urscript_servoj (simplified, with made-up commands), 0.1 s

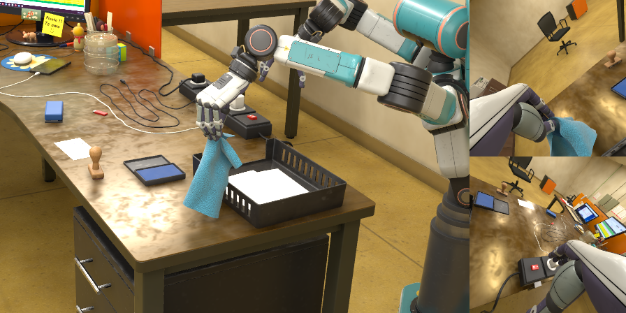R joints 127 14 -82 102 -105 97 -93, 547 80 171, 0 0 -100, 100 0 0, 93, tips 15 -10 122, 21 103 119, 4 105 123, -13 105 119, -28 101 98. L joints -9 118 32 72 88 -73 44, 595 601 209, 0 0 -100, -70 -71 0, 0, tips 15 -41 122, 20 -56 121, 4 -55 122, -12 -51 120, -28 -52 107. Torso joints 144. Camera 166 2120 858, 22 -89 -41, -96 -26 5
right: servoj([2.2205, 0.2391, -1.4329, 1.7853, -1.8258, 1.6953, -1.6307])
right: rq_move(0)
right: set_thumb([0.015, -0.010, 0.122])
right: set_index([0.021, 0.103, 0.119])
right: set_middle([0.004, 0.105, 0.123])
right: set_ring([-0.013, 0.105, 0.119])
right: set_little([-0.028, 0.101, 0.098])
left: servoj([-0.1547, 2.0516, 0.5556, 1.2489, 1.5287, -1.2805, 0.7626])
left: rq_move(255)
left: set_thumb([0.015, -0.041, 0.122])
left: set_index([0.020, -0.056, 0.121])
left: set_middle([0.004, -0.055, 0.122])
left: set_ring([-0.012, -0.051, 0.120])
left: set_little([-0.028, -0.052, 0.107])
set_torso([0.144])

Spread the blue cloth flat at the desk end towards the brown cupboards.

left: servoj([-0.1964, 2.0167, 0.5344, 1.2807, 1.4978, -1.2142, 0.7976])
left: set_thumb([0.017, -0.061, 0.113])
left: set_index([0.020, -0.048, 0.119])
left: set_middle([0.004, -0.050, 0.120])
